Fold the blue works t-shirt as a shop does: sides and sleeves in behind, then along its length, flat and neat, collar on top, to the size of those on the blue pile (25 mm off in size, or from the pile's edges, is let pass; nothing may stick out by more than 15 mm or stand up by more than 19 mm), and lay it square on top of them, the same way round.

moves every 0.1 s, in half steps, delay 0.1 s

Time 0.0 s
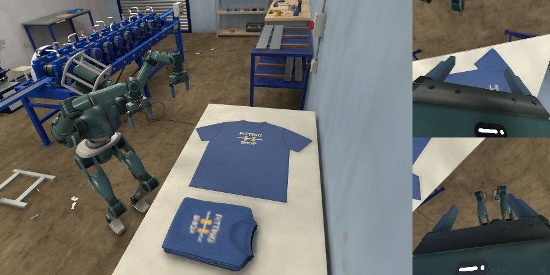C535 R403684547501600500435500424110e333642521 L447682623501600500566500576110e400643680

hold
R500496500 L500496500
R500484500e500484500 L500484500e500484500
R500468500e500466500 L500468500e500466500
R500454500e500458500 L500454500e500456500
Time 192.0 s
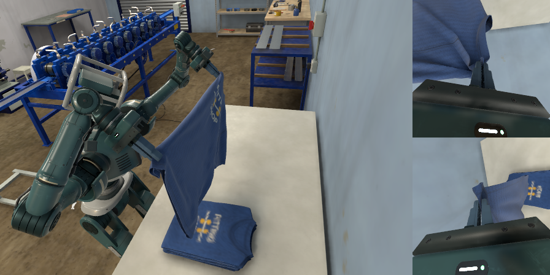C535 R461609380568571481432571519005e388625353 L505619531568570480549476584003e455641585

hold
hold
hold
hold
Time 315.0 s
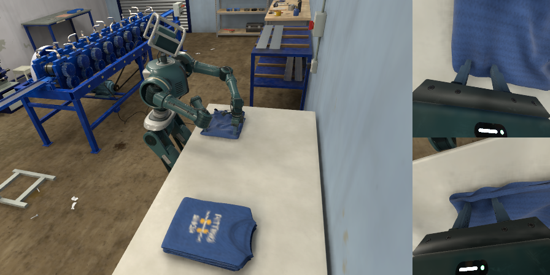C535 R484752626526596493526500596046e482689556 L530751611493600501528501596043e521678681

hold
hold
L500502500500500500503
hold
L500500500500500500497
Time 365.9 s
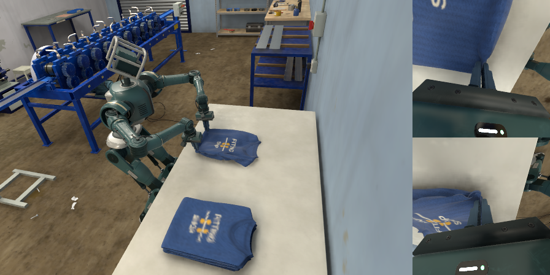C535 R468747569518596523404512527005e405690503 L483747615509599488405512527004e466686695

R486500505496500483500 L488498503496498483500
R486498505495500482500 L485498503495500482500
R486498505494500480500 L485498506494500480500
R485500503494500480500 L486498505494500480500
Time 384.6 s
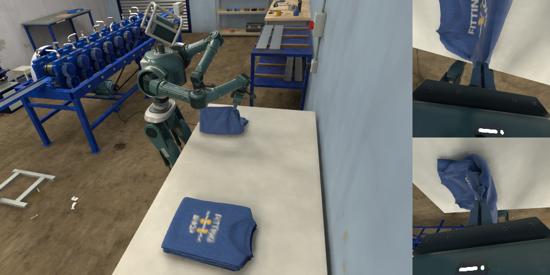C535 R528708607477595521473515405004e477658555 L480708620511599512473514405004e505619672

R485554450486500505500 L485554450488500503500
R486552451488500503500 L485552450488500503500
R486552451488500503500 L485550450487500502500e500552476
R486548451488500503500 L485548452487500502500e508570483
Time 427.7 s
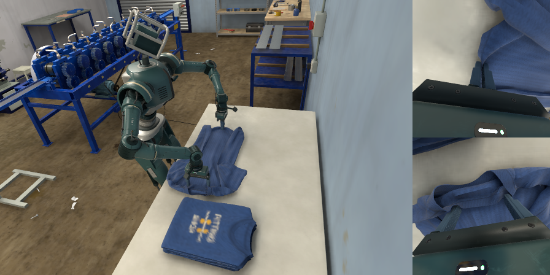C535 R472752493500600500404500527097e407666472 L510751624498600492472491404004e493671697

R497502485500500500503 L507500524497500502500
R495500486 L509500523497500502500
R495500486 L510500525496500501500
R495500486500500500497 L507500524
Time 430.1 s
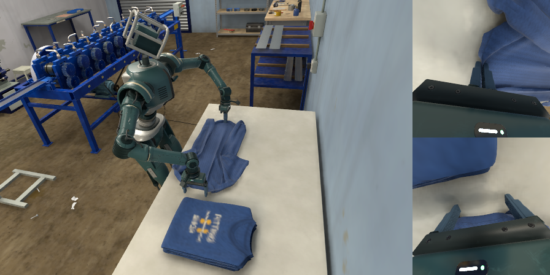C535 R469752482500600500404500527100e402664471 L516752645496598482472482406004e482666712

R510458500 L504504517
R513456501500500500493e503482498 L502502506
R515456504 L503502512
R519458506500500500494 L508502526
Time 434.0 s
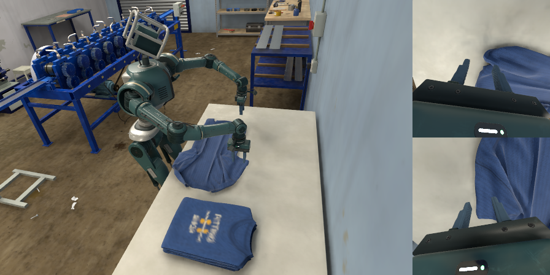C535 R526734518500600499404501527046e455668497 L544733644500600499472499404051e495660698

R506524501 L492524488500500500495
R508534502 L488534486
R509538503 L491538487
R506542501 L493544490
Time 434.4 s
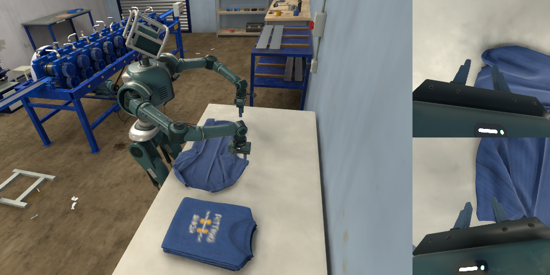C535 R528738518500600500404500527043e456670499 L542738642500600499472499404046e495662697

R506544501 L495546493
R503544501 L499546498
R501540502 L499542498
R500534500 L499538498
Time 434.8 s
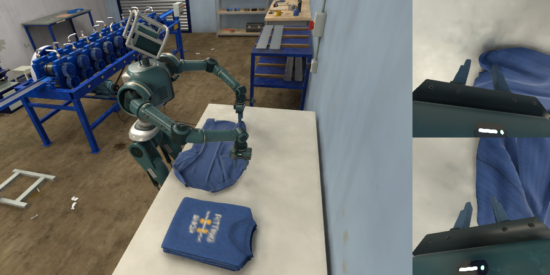C535 R529748518500600499404500527043e457674502 L541748640500600499472499404046e496667694

R500528500 L500530500
R500516500 L500518500
L500506500
hold
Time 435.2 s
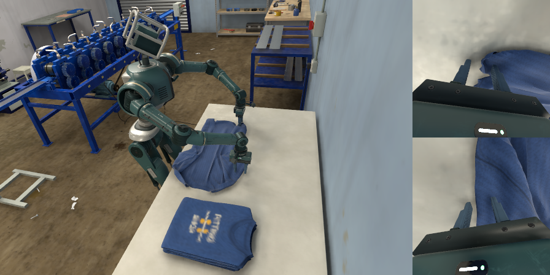C535 R529754518500600499404500527043e458677504 L541753640500600499472499404046e496669692

hold
R502502499
R503504501500500500493 L498506501500500500493
hold
hold
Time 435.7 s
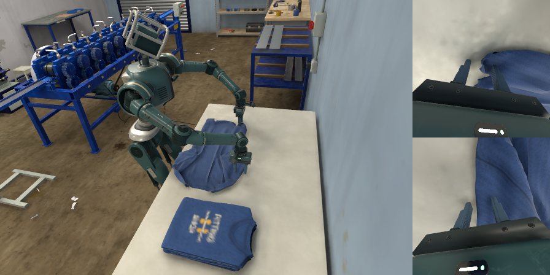C535 R529754518501600499404501527042e458677505 L541753640500600498472498404046e496670693

L499506503503500501500
R500500500500500500494 L499506503503500501494
hold
hold
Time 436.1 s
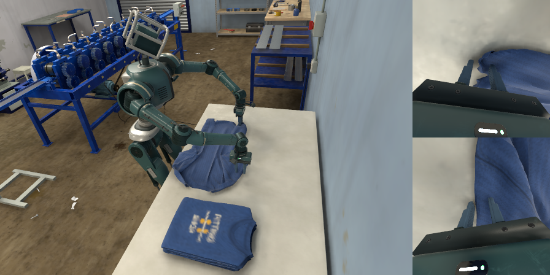C535 R529754518501600499404501527030e458677505 L541753640500600498472498404033e496670692

R500500500501500502494 L501506504503500501493
hold
hold
L499506506503500501497
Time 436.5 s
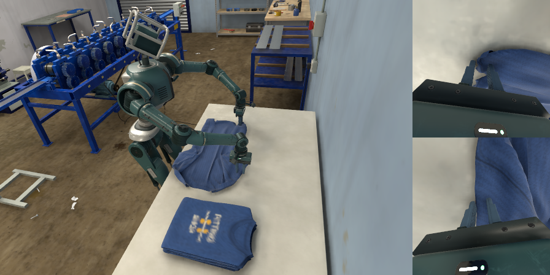C535 R529754518500600500404500527024e458677505 L541753640500600498472498404027e496670692

R500500500500500500491 L499506506502500499490
hold
R502500499500500500503
L499506503
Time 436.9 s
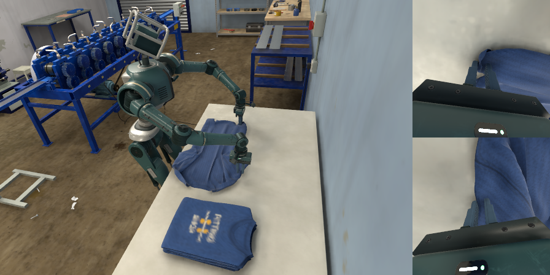C535 R529754518500600500404500527015e458677505 L541753640501600498472498404017e496670693

R501500502500500500491 L499506503501500502493
R501500502500500500491
R500502500498500501491
R500502500500500500503
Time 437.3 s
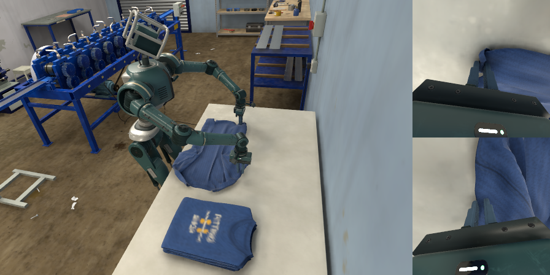C535 R529754518500600500404500527009e458677505 L541753640500600498472498404011e496670693

hold
R500500500500500500500
R500500500498500501497 L498506504503498501496
hold
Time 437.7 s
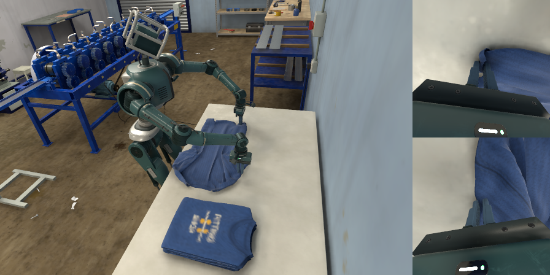C535 R529754518500600500404500527009e458677505 L541753640500600498472498404011e496670693

hold
R501502502500500500505 L499506503
R501502502500500500495
hold
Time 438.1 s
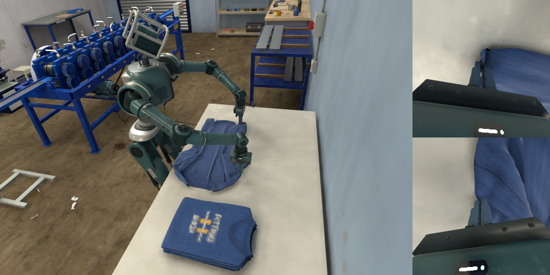C535 R529754518500600499404500527004e458677505 L541753640500600498473498404006e496670692

hold
hold
hold
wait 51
R500492500 L503492505498500501500
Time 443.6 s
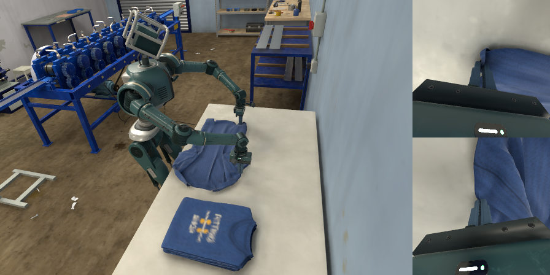C535 R529754518500600499404500527002e458677505 L541753640500600498473499404006e496670692

R499482498 L510478508
R496474498 L514466507496500501495
R494472499 L516458506494500502500
R494468499 L516454506492500503500
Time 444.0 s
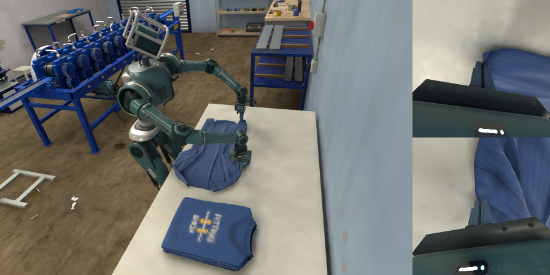C535 R528750518500600499404500527002e457676503 L543748641500600496472496404003e495668694

R493466497 L517452503492500503500
R492466498 L519452499494500502500
R491464497 L518452498495500503500
R489464495 L517454496495500506500
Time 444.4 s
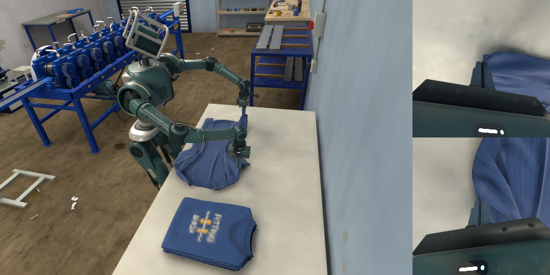C535 R526743518500600499404500527002e456672499 L547738641498600490472490404003e495664696

R488466496 L517456496496502508500
R488468496 L518458495497502509500
R487468495 L517460496498500511500
R487472495 L515466494498500511500
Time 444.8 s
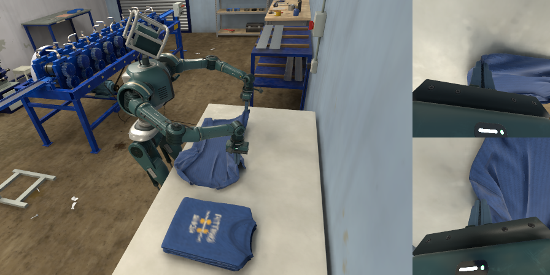C535 R524735517500600499404500527002e453669495 L551728640491599487472485405003e497661693

R487474495e490482485 L514470495498502511500
R488478496e491482487 L512474497500502510500
R489482495 L511480498500502507500
L506490498
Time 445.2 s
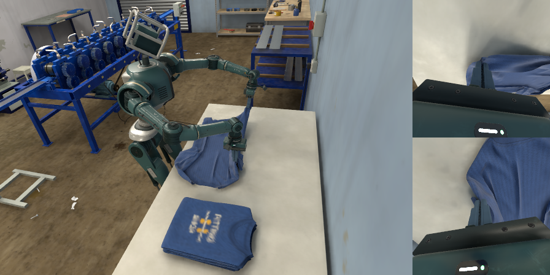C535 R521730516500600499404500527002e451665492 L554721640483598486473482405003e500659688

R500496500
hold
R500500500
hold
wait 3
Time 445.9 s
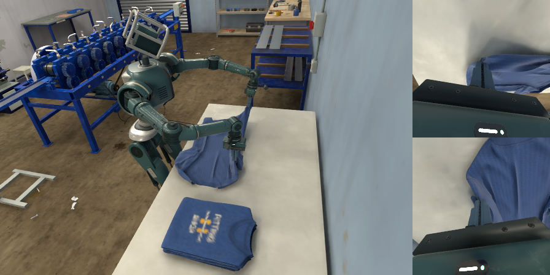C535 R521729515500600499404500527002e450665491 L554721640482597486472482406003e501659686

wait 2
R508504497 L511510498501500502500
R515508494 L521520495501500504500
R518512495 L523528491
R517512496 L523530491501500502500
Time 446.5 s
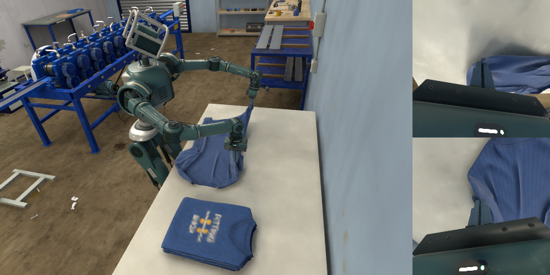C535 R523730515499600500404500527002e451665492 L557724639480597487473481406003e502660682

R512508497 L524530493
R508508497 L523532494501502502500
R505508497 L518534495
R501504494 L513534494
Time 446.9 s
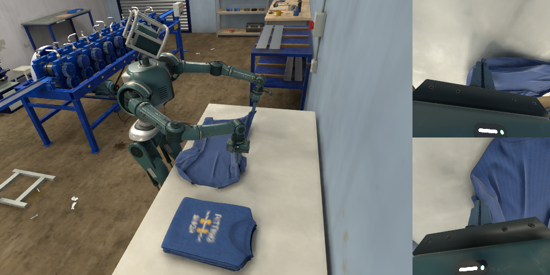C535 R525732514500600499404500527002e453666494 L562731637478597487472481406003e504663671

R489500498 L508534497
R478496500 L503536501
R465494502 L494534502499498496500
R452494504 L486532505498498494500
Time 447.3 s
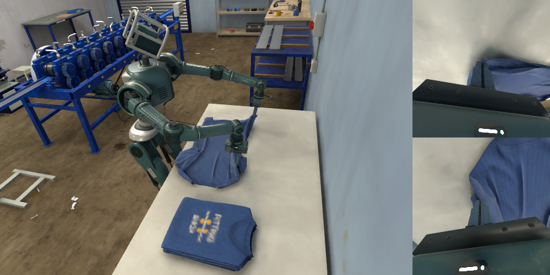C535 R522732514500600499404500527002e452666493 L563738637479597487472482406003e505667662

R446498506 L481518508497498492500
R446502506502500503500 L476502507497498492500
R445506504503500508500 L471496507497498492500
R445508504502500511500 L470496509497500492500
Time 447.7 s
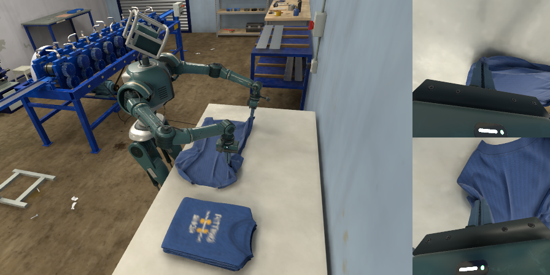C535 R510732515499600500404499527002e443666486 L559741638485598486473482405003e502669676

R445510504502500511500 L468496510495500493500
R446510506503500508500 L467496508497498495500
R453512505503500508500 L471498507498498497500
R459516504503500508500 L474504508498500497500
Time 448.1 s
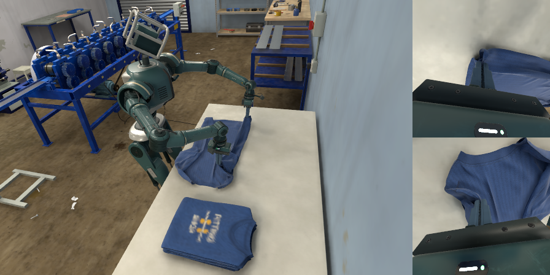C535 R498734516492600502404492527002e437666482 L552741640490598484473482406003e498667689

R463520503502500506500 L476508507498500497500e488492528
R466522504502500506500 L476510507499500496500
R470522501502500506500 L480510506
R472524502502500506500 L480514506499498498500
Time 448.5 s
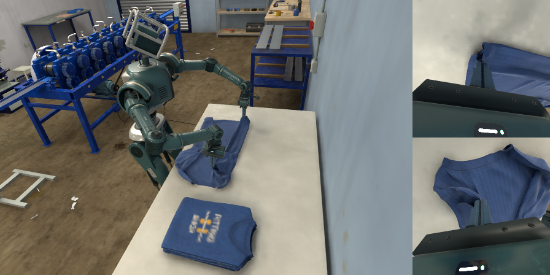C535 R491738516488599503404487527002e433667480 L546742642493598483472482406003e495666696

R476524504501500504500 L482514505
R479524502501500504500 L482516505499500498500
R484522501 L483514504
R487520502499500503500 L488512503
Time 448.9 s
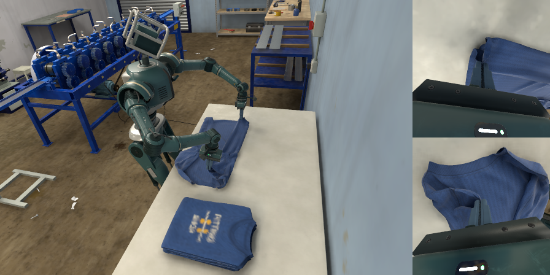C535 R485744517484599504405484527002e431669479 L542746643495598483473482406003e492667699

R491510501 L494506502
hold
hold
hold
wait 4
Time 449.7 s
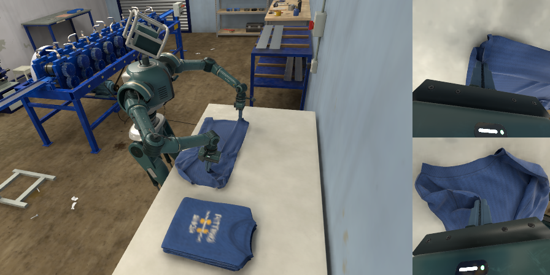C535 R484745517483599504405483527002e430670479 L541747643495598482473482406003e492667700

R499502496 L498502501
R498504494 L496504501
R497504492 L493506500
R498504489 L491506501
R497506488 L491506501
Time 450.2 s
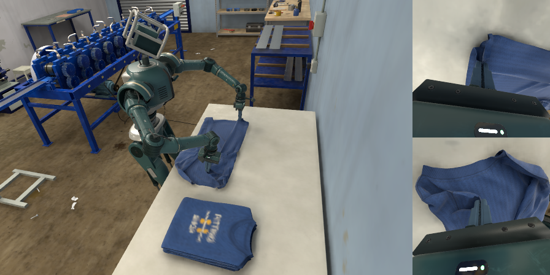C535 R484746516483599504405483527002e430670479 L540747643495598482473482406003e491667700

R497506488 L490506500
R497506488 L490506500
R497506488 L491506501
R497506488 L491504501
